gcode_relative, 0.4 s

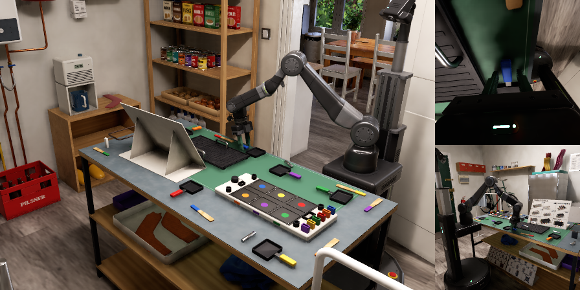R 256 -531 18, 0 26 -97, -100 2 0, 40. Base. Camera 1712 745 875, -64 -65 -40, -71 70 1

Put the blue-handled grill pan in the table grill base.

G91 G1 X0.0 Y0.0 Z0.0 A0.0 B0.0 C0.0 S0.0
